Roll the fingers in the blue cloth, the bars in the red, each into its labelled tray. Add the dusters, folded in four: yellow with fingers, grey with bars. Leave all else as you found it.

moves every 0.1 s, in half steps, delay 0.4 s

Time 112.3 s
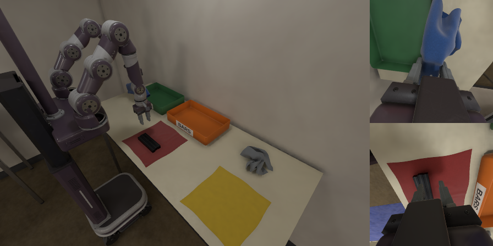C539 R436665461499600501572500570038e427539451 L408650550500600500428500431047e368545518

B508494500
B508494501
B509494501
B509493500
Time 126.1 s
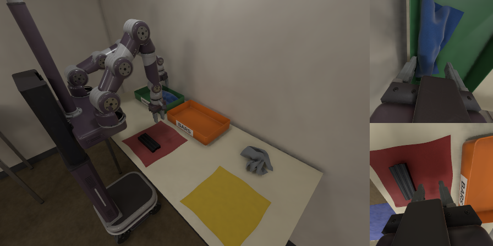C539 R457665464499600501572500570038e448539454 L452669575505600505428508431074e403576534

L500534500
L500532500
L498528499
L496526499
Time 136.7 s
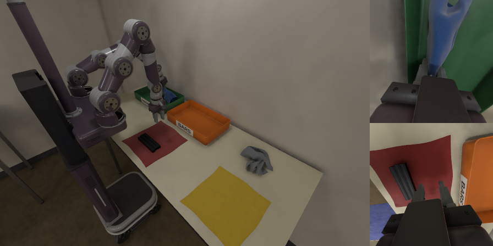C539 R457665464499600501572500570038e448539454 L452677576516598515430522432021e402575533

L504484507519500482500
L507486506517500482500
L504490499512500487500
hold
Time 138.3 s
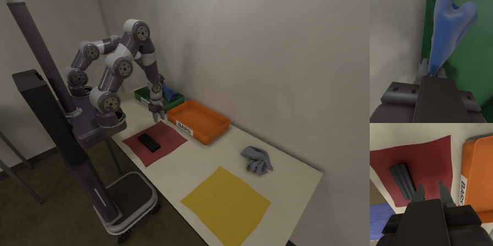C539 R457665464499600501572500570038e448539454 L454670578538585536438552441021e396568527

L501532498497500503500
L500530500497500503500
L498524499498500501500
L496518499497500503500
L495514497497500505500
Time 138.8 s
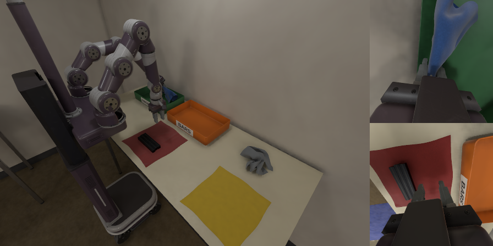C539 R457665464499600501572500570038e448539454 L454674578537586535438551440021e397571528

L490516491494500507500
L486514484492500506500
L481512478492500506500
L478510475492500508500
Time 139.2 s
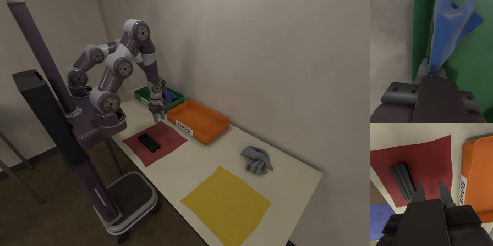C539 R457665464499600501572500570038e448539454 L454680578534588533436547439021e401575531

L477510477492500508500
L477508477491500510500
L475508477489500511500
L475504477488500513500
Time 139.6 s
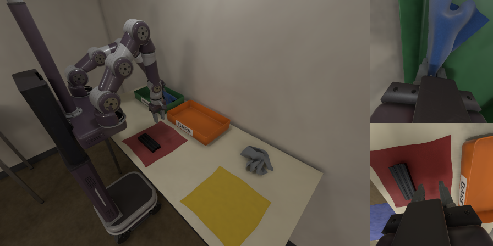C539 R457665464499600501572500570038e448539454 L451683575529592528434540436021e402574532

L474504474488500513500
L474504472486500513500
L472506472486500515500
L472508474485500517500
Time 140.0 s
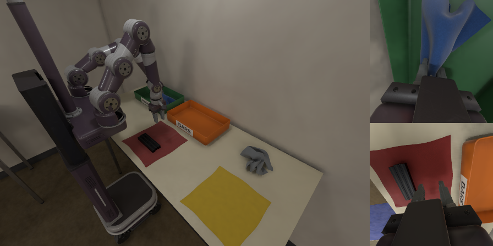C539 R457665464499600501572500570038e448539454 L446685570522595521431530434021e402574532

L470512473485500517500
L468516473483500516500
L467516470483500518500
L466514472483500518500
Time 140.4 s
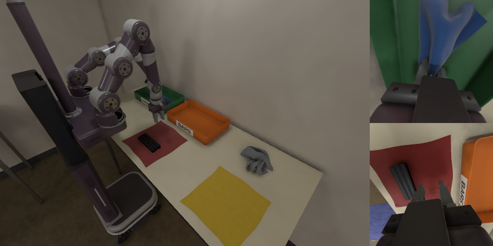C539 R457665464499600501572500570038e448539454 L442685565514598513429519432021e402572532

L466516472483500518500
L464518472483500518500
L464520472483500518500
L466522472482500520500
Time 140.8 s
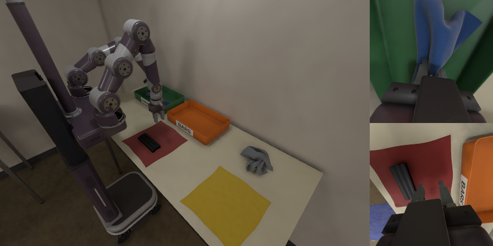C539 R457665464499600501572500570038e448540454 L438685562506600506428509431021e402572532

L468526473482500520500
L470528473482500520500
L469530475483500518500
L481524487486500513494
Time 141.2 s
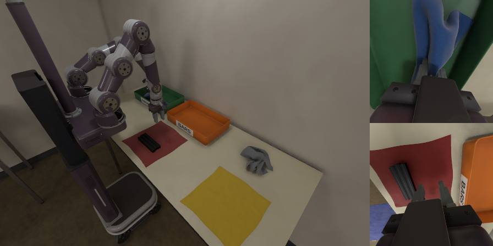C539 R457665463499600501572500570038e448540454 L433684558499600498428498431021e401572532

L486506490489500511500
L488506491494500509494
hold
hold
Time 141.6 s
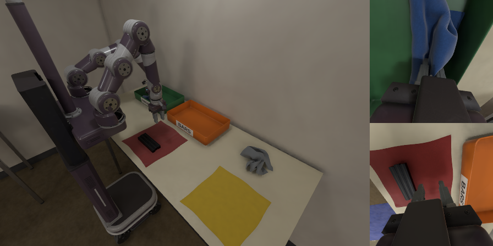C539 R457666464499600501572500570038e448540454 L429688553489599489429484432018e402576533

hold
hold
L493504496499500504490
L492504498499500502517
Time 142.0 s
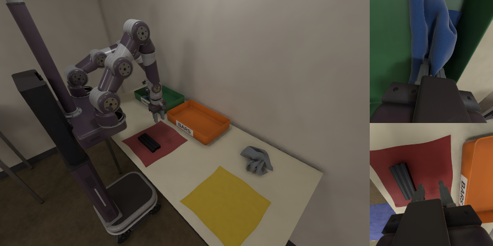C539 R457665464499600501572500570038e448539454 L428688553486598486429480432017e403577533

L494500498
L498494499500500500504
L500488500
L499480502502500499503
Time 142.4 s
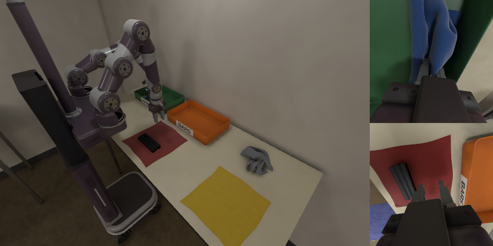C539 R457665464499600501572500570038e448540454 L428688552486598486429480432034e403577533

L501472502
L501466502502500499510
L500464506503500495500
L499462512506500493510
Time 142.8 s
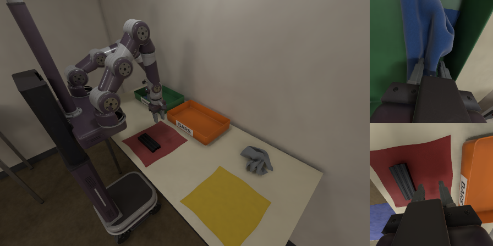C539 R457665464499600501572500570038e448539454 L428686553486598486429480432041e402576533

L497458518508500492500
L496456522508500492510
L494456523508500492500
L489458524508500492506
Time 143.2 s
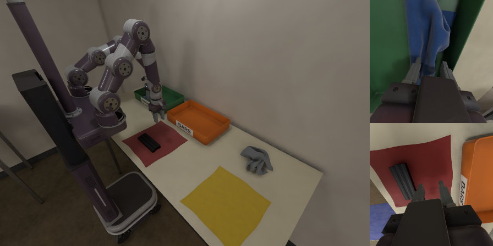C539 R457665464499600501572500570038e448539454 L429679554489599489429484432061e401570532

L484458527506500493500
L478460527503500497507
L475458531503500497500
L475460531503500497507
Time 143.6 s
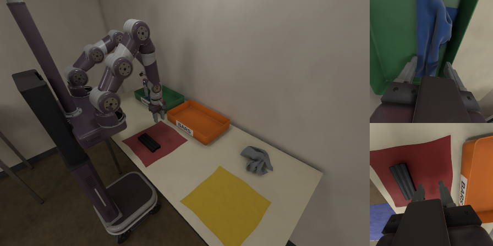C539 R457665464499600501572500570038e448539454 L427670559496600496428494431077e395560531

L479470523503500497500
L485480517504500499500
L492490508
hold
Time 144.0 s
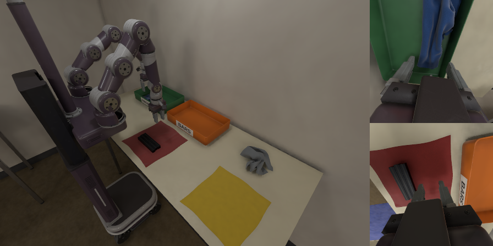C539 R457665464499600501572500570038e448539454 L423662565499600498428498431091e391555531

hold
hold
L498498499501500498500
hold
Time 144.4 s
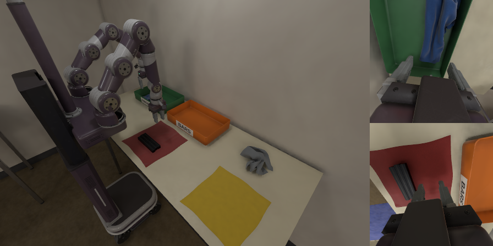C539 R457665464499600501572500570038e448539454 L421659568499600500428500431091e388552532

hold
hold
L513518481500500500503
L528540466500500500497
L531550463
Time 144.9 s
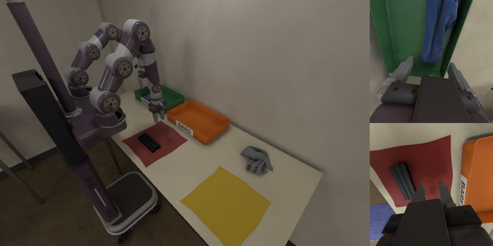C539 R457665464499600501572500570038e448539454 L421659569500600500428500431091e387552532

L527548468500500500493
L522544473
L514546477
L510544484
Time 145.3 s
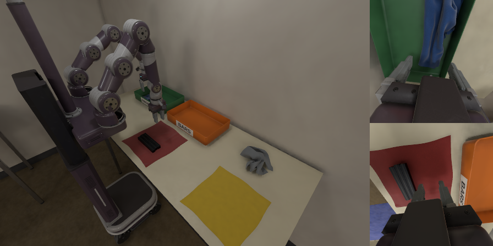C539 R457665464499600501572500570038e448539454 L425664564500600500428500431087e390555531

L507542489
L505540491
L505540491
L504536493
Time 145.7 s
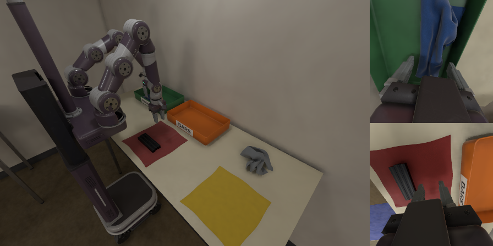C539 R457665464499600501572500570038e448539454 L429674559500600500428500431087e396561531

L502530494
L501524498
L501522498
L499516498
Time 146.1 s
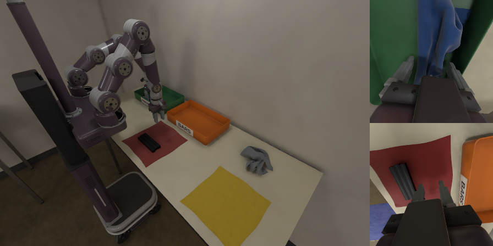C539 R457665464499600501572500570038e448539454 L431683558500600500428500431087e399568531

L498512499
hold
L498500499
hold
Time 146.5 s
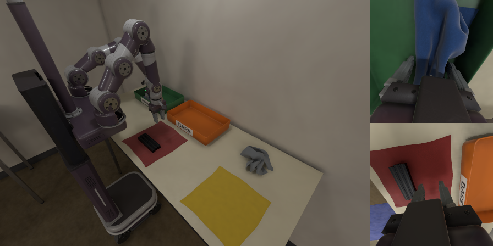C539 R457665464499600501572500570038e448539454 L431689557500600500428500431087e401573532

hold
hold
L499498498500500500494
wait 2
L498498499500500500497
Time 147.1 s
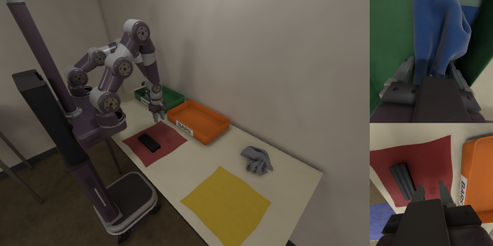C539 R457665464499600501572500570038e448539454 L431690557500600500428500431087e401574532

L498498499500500500494
L500498500500500500494
L500498500500500500494
hold
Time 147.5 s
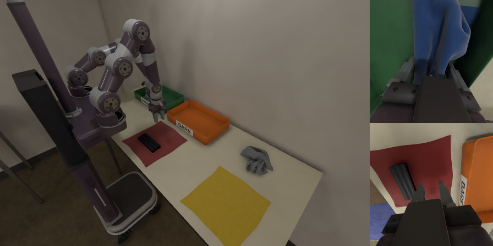C539 R457665464499600501572500570038e448539454 L431690557500600500428500431077e401574532

L499498498500500500497
hold
L498498499500500500494
hold
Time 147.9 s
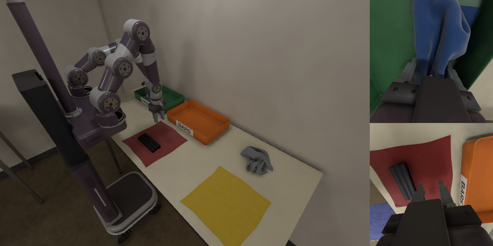C539 R457665464499600501572500570038e448539454 L431690557500600500428500431069e401574532

L498498499501500498497
hold
L498498499500500500494
hold
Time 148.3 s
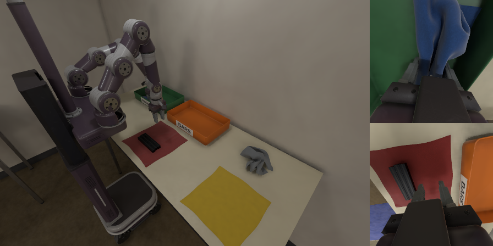C539 R457665464499600501572500570038e448539454 L431690557500600500428500431060e401574533

L500498500500500500497
hold
L498500499500500500494
hold
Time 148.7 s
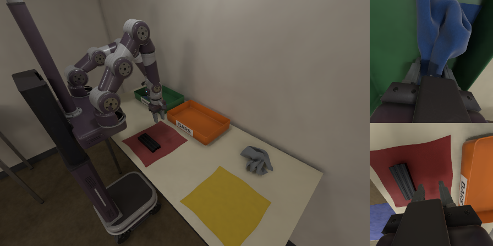C539 R457665464499600501572500570038e448539454 L431690557500600500428500431051e401574533

L498500499500500500494
hold
L499498498500500500494
hold
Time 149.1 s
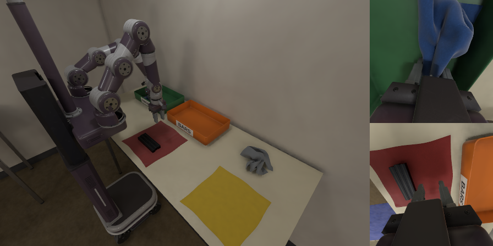C539 R457665464499600501572500570038e448539454 L431690558500600500428500431043e401575533

L499500498500500500494
hold
L499498498
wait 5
L500492500
L501484502
L503476503
L504472501
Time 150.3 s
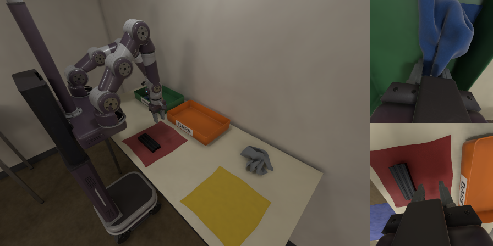C539 R457665464499600501572500570038e448539454 L431690558500600500428500431040e401575533

L502470501
L502466501
L501460498
L499458496
